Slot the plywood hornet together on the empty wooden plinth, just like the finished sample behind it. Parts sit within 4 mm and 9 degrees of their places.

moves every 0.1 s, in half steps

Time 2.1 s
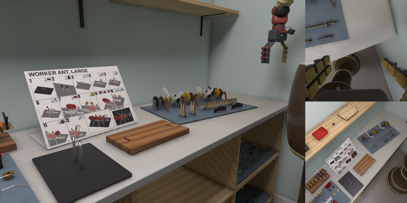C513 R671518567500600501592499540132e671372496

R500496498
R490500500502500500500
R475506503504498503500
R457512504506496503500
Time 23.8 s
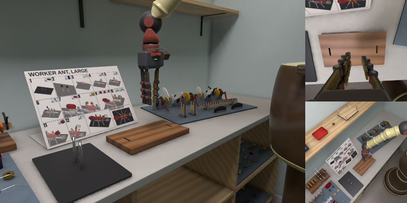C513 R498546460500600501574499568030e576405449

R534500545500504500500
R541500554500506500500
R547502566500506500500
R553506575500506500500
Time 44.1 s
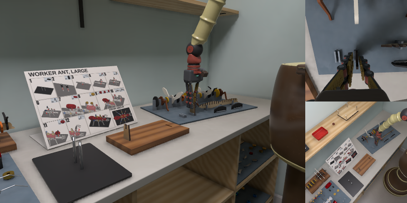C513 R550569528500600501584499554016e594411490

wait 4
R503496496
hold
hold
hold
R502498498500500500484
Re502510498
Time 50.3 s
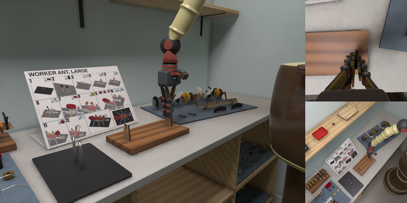C513 R516565475499600501573500568005e576410459

R504500499
R504502499
R504504499
R504506499
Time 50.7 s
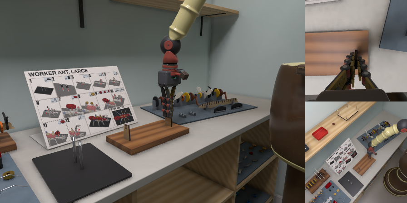C513 R516565475499600500573501568005e576410459

R505508497
R502496498
R504496499
hold
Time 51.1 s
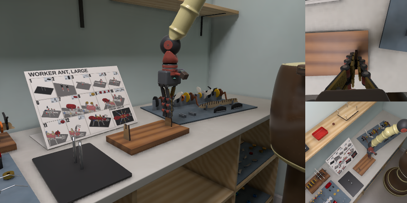C513 R516565475499600501573500568005e576410459

hold
hold
hold
R503498496
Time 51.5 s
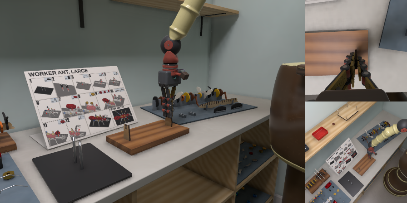C513 R516565475499600501573500568005e577410459

hold
hold
R504498499
hold
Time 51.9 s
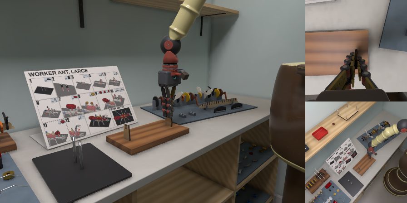C513 R516565475499600501573500568005e577410459

R506500501
hold
hold
R504502501
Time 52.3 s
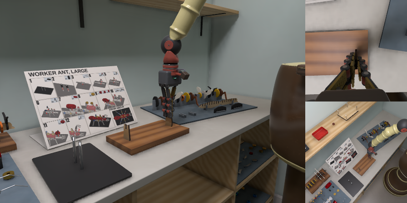C513 R517565475498600500573501568005e577410459

hold
R504504503
hold
R502504500
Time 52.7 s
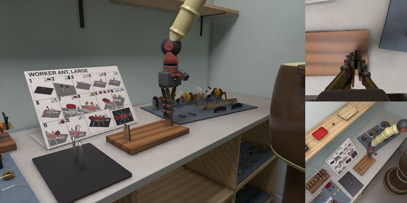C513 R517566475498600500573501568005e576411460

R502500500
R502502498
R502502498
R502502498
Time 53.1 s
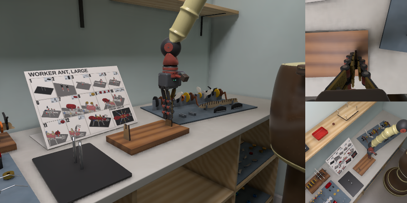C513 R516567475499600501573501568005e576411460

R502502498
R502502498
R500502498
R500502498
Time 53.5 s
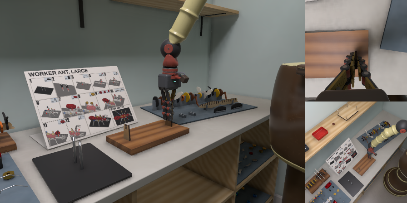C513 R516569475499600501573500568005e575412460

R502502500
R502502500
R502500498
R502502498
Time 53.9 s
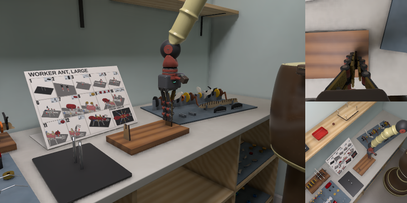C513 R516569475499600501573500568005e575413460

R503504496
hold
hold
R502496498
hold
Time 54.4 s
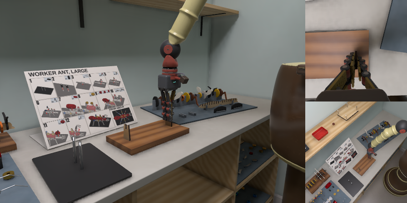C513 R516569475499600501573500568005e575413459

hold
hold
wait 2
R502498498500500500514
R502498498500498500512
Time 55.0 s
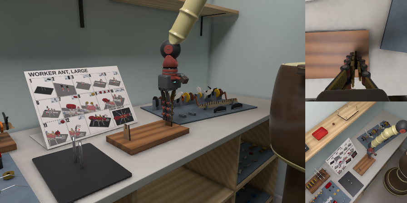C513 R516569475499600501573500568005e575413459

hold
hold
hold
hold
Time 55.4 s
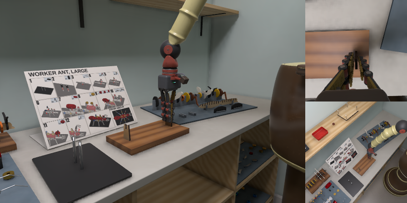C513 R516569475499600501572500569017e575413459

hold
hold
hold
hold
R502482498
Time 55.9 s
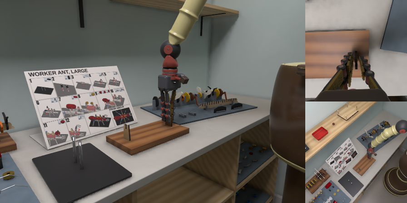C513 R516569475499600501572500569018e575413459

R502464498
R502444498
R506434501
R512428510500496500500
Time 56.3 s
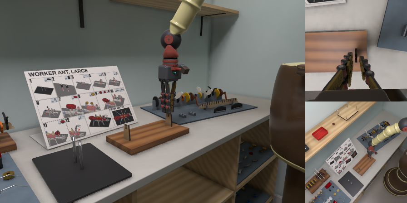C513 R516558475498600501572500569018e579406458

R524432525500490500508
R544454549500480500500
R562478571500472498500
R574498581500466498500
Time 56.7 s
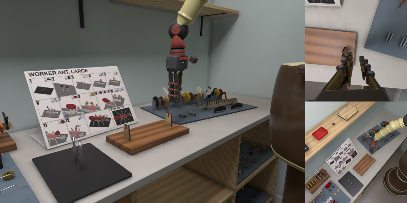C513 R526550486498600501560500580021e587398462

R574504583500464500500
R572506581500464500500
R570504580502466498500
R570502580502466498500
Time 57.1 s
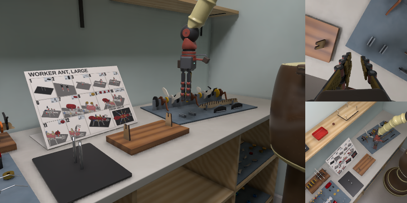C513 R541552504498600500538501592026e594397472

R571500578502464498500
R573500579502464498500
R575502577502466498500
R572504572502466498500
